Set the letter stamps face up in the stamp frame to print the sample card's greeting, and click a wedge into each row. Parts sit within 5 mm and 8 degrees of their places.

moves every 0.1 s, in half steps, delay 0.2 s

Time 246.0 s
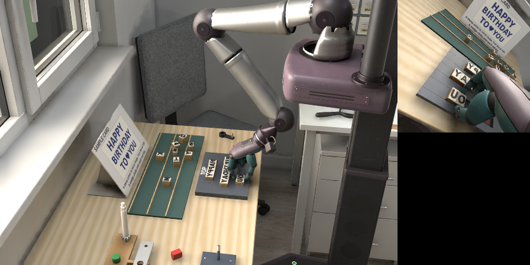C531 R533738585500600500401500515017t515525624i515569625m506545563r490541556l478542551e509624614

Rm500500506r500499505l501497504
Rm500500506l501498505
Rt500499500m500501504r500497504l500500503
Rm500500502l500500503
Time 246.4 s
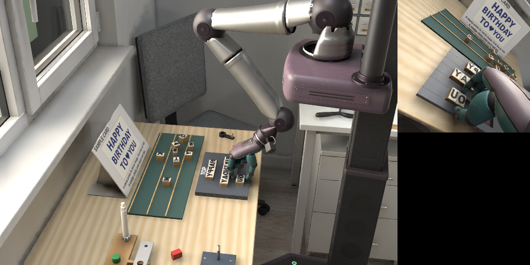C531 R534738585500600500401500515018t515525624i515570625m506544569r490541561l479539555e509624614

Rm500500502r500499503l500500503
Rm500500502
hold
R502498500m500500502r500501501
R502492500r500501501
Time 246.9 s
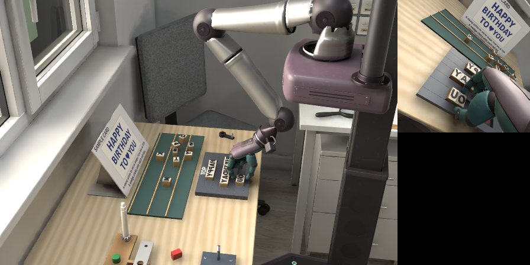C531 R533738585500600500401500515018t515524624i515570625m507544572r490539565l478539559e509624614

R502482500r500501501
R502468500m500499501
R497456504
R481454515
R462460530
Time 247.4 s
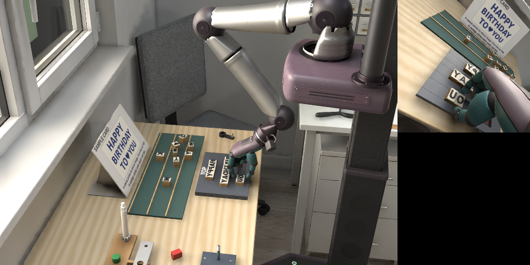C531 R533734585500600500401500515018t515524624i515570625m507543574r490540566l478539559e508620614

R441474547500498500500
R425486558
R413492570500496502500
R407492577
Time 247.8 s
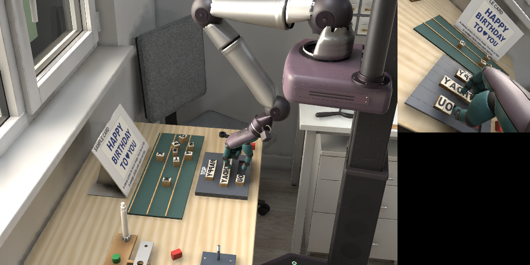C531 R527729590500600500401500515018t515524624i515570625m507543574r490540566l478539559e507608616

R406494583
R409494582500498500500
R409496580
R409498578500496500500
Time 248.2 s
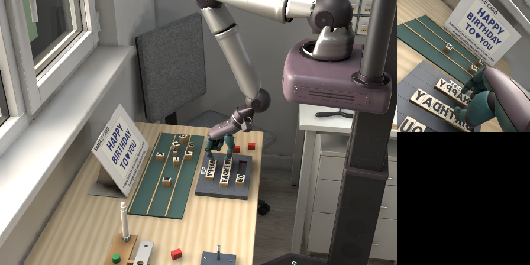C531 R513729601500600500401500513018t515524624i515570625m507543574r490540566l478539559e509597619

R415498571
R426502562
R441508549
R457518537
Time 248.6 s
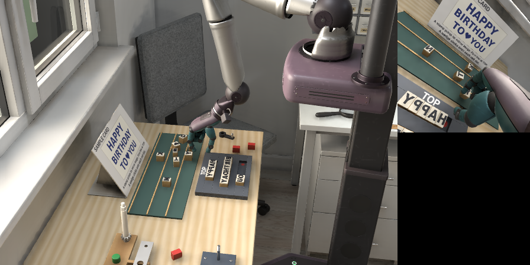C531 R498729613500600500401500512018t515524624i515570625m507543574r490540566l478539559e511591621

R474522522
R490524512
R497518504
hold
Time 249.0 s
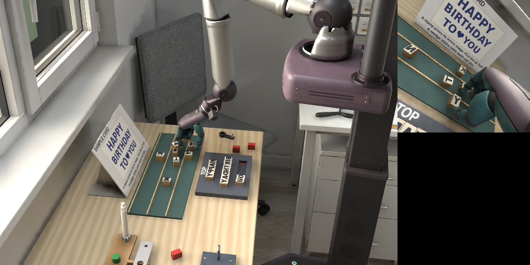C531 R492732619500600500401500511018t515524624i515570625m507543574r490540566l478539559e512593623

R502504500
R502500500
hold
hold
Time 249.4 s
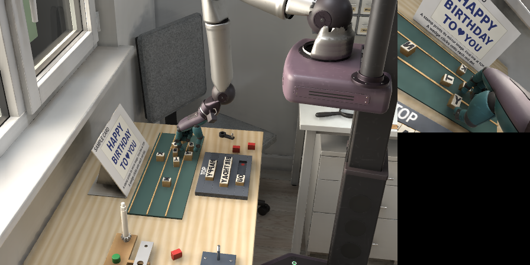C531 R491733619500600500401500512018t515524624i515570625m507543574r490540566l478539559e511595623

R502502500
R500506498
R500510498
R500512498
R502514500
R502516500
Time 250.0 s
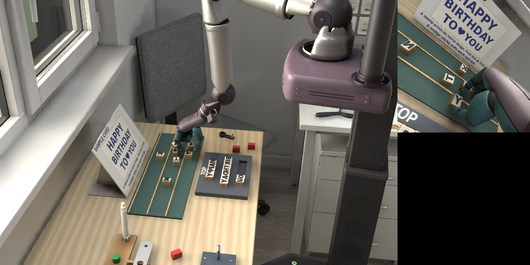C531 R491735619500600500401500512018t515524624i515570625m507543574r490540566l478539559e511596623

R502516500
R502514500
hold
hold
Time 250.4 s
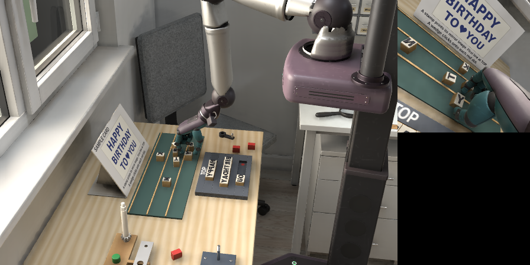C531 R491737619500600500401500512018t515524624i515570625m507543574r490540566l478539559e511599623

hold
R502500498t500504500i500495500
hold
Ri500495500
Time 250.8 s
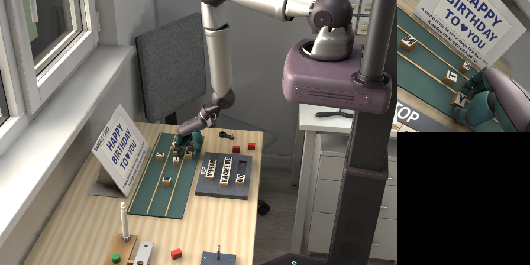C531 R491738619500600500401500512017t515524624i515569625m507543574r490540566l478539559e511599623

Rt500503500i500495500
Rt500502500i500496499
Rt501507498i501492497m500500498r500501498l501500499
Rt501513497i502487496m500500497r500500497l501500497
Rt501514496m500500497
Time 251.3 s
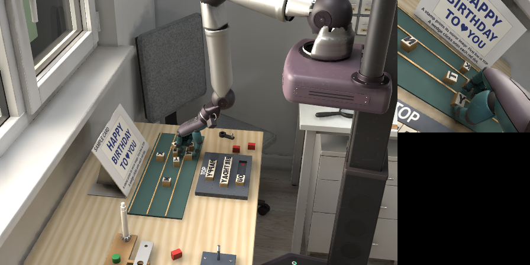C531 R491738619500600500401500512012t515527624i515564625m507543574r490540565l478539559e511599623

Rm500500497r500500497
Rt501514496i502487496m500500497r500500497l501501498
Rm500500497l501501498
Rm500500497r500500497l500501498
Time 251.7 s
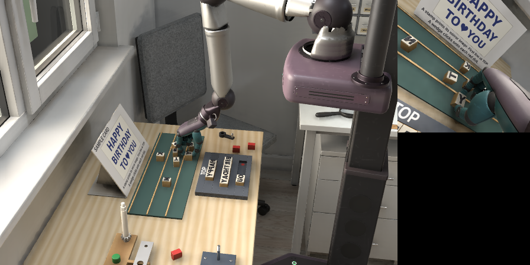C531 R491738619500600500401500512011t515528624i515564625m507543570r490540562l479539556e511599623

hold
Rm500500497r500501497l500500498
hold
R502498500m500500497l500501498
R502492500
R502482500m500501498r499501499
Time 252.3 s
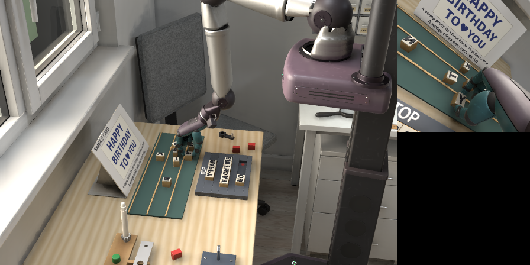C531 R491738619500600500401500512011t515528624i515564625m507543565r490541558l479540553e511599623

R502470500
R502458500
R507446495r500501499l500501499
R518442489
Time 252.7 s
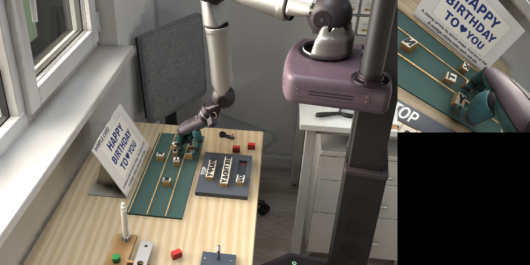C531 R491735619500600500401500512011t515528624i515564625m507544563r490542557l478541552e511596623

R541452475
R566468461
R584482448500502500500
R593492441
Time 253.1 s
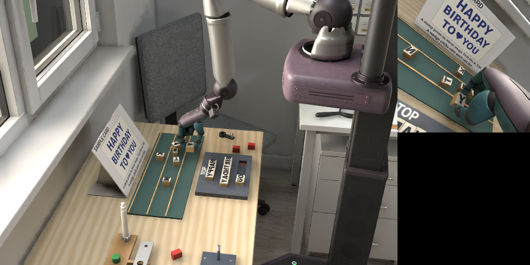C531 R495727617500600500401500512011t515528624i515564625m507544563r490542556l478542551e512589622

R598496438
R600498436500502500500
R602498437500502500500
R602498438500504500500
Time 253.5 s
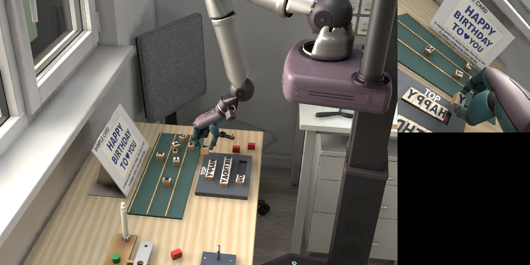C531 R509726608500600500401500513011t515528624i515564625m507544563r490542556l478542551e510593621

R600498440
R593500441
R580512447
R564526456
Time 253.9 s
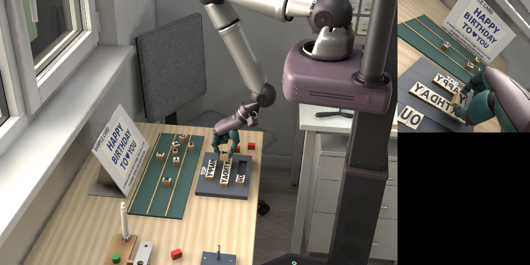C531 R524726598500600500401500514011t515528624i515564625m507544563r490542556l478542551e510603621

R542538471
R521544483
R507542493
R502534498
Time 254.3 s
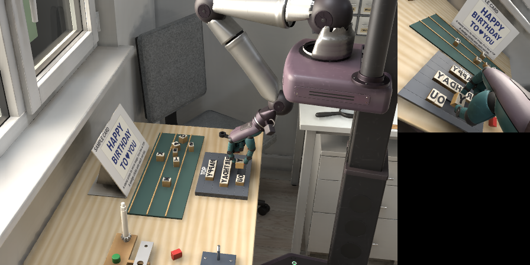C531 R534730592500600500401500514011t515528624i515564625m507544563r490542556l478542551e510615620

R502522500
hold
hold
hold
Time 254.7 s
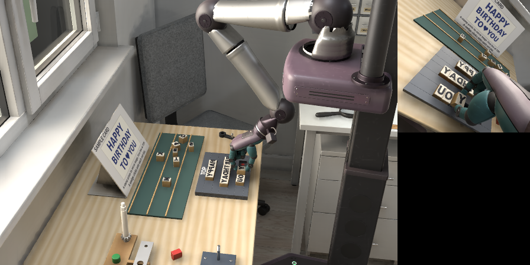C531 R534735591500600500401500514011t515528624i515564625m507544563r490542556l478542551e511620620

hold
R500502500500502500500
R500504500500504500500
R502506500
R502506502
R502506500
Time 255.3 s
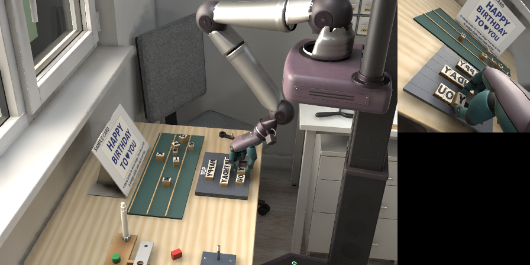C531 R534736591500600500401500516011t515528624i515564625m507544563r490542556l478542551e511620620

R500508498
R501510496
R501510496
R501508496
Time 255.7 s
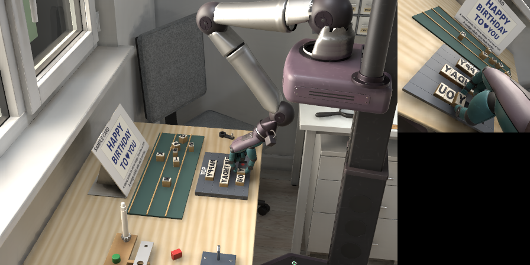C531 R534737591500600500401500516011t515528624i515564625m507544563r490542556l478542551e511621620

R501506496
hold
hold
hold
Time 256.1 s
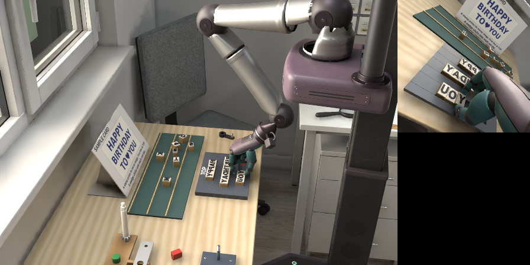C531 R534738591500600500401500516011t515528624i515564625m507544563r490542556l478542551e511622619

Rt501510498i502490498
Rt500503499i500497499
Rt500499500i500501500
Rt500497500i500503500
Rt500497500i500503500
hold
Rt500499500i500502500m500500502r500499501l500499501
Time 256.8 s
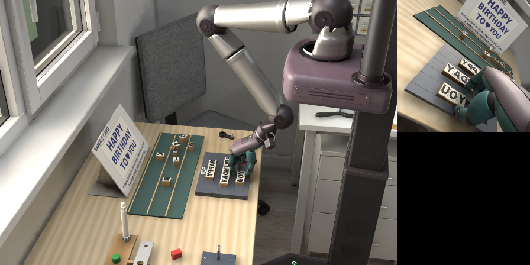C531 R534738590500600500401500516015t515526624i515566625m507544563r490542556l478542551e511622619

Ri500502500m500499506r500497503l501498504
Rr500498506l500498503
Rm499500506l501498505
Rt501499500m499500505l500500503
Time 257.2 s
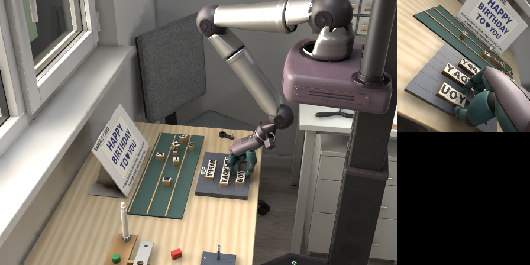C531 R534738590500600500401500516017t514524624i515569625m507543568r490540559l478540554e511622619

Rm499500502r500500502l500501503
Rm500500502r500500502l500500502
Rm500500502r500500502
Rr500500502
R502498498r500500502l501500501
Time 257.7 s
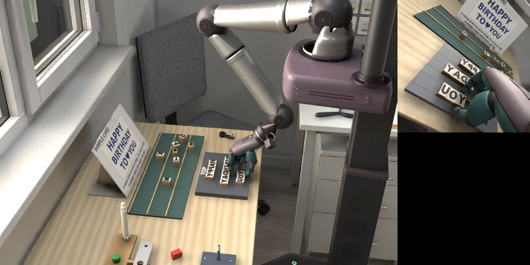C531 R534738590500600500401500516018t515524624i515570625m506543573r490540564l478540558e511622619

R502492498r500500502l501500501
R502482498
R500466500l500499501
R497456504
R485452514
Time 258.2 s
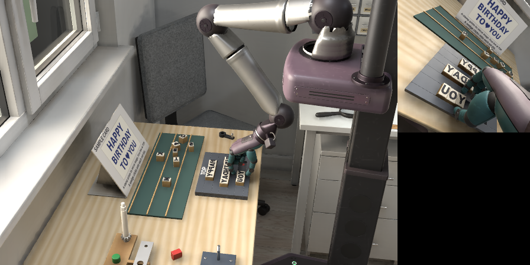C531 R534737590500600500401500516018t515524624i515570625m506543574r490540566l479540559e511621619

R473456526500496500500
R464470530500482500500
R464484532500468500500
R464494530500458500500
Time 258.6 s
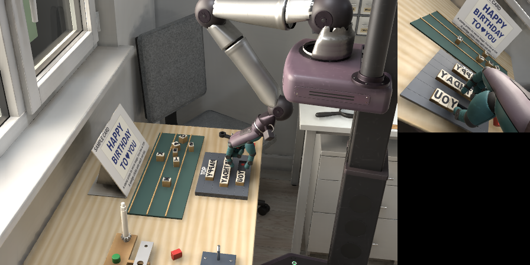C531 R531730592500600500401500515018t515524624i515570625m506543574r490540566l478539560e509611620

R466498531500454500500
R469500529500452500500
R469500529500450500500
R467498529500450500500
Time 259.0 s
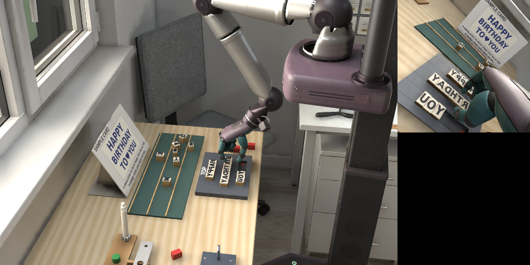C531 R525729597500600500400500493018t515524624i515570625m506543574r490540566l478539560e508603618

R466498531500450500500
R466498531500450500500
R469498529500450500500
R469498529500450500500
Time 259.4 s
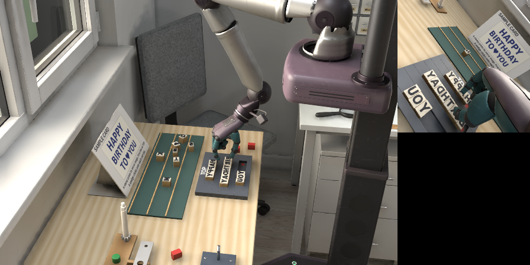C531 R520729602500600500406500467018t515524624i515570625m506543574r490540566l478539560e507598616

R468498531500450500500
R470500531500450500500
R470500531500450500500
R470500531500452500500
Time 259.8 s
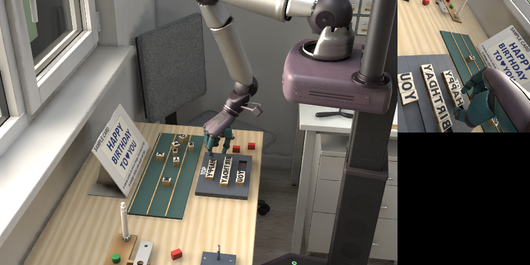C531 R514729606500600500418500442018t515524624i515570625m506543574r490540566l478539560e506595614

R469500529500452500500
R469498529500452500500
R469498529500450500500
R469498529502450500500
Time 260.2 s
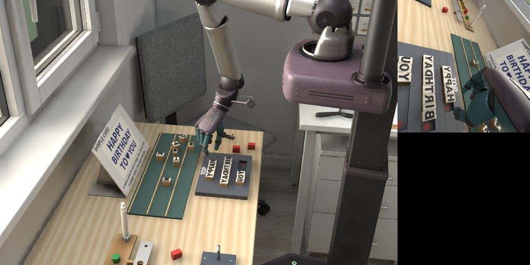C531 R509729611500600500436499423018t515524624i515570625m506543574r490540566l478539560e505595611

R467498529500450500500
R467498529500450498500
R467498529500450500500
R467498527500450500500
